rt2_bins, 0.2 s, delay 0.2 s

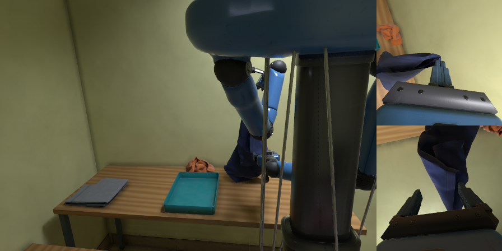R 493 70 263, 99 7 -12, -7 100 0, 90. L 668 97 592, 80 38 -47, 60 -46 66, 1. Base. Camera -696 204 746, 95 20 -25, 19 -98 -7

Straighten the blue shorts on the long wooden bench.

0 133 137 124 128 125 123 12 128 124 128 129 127 138 254 128 128 128
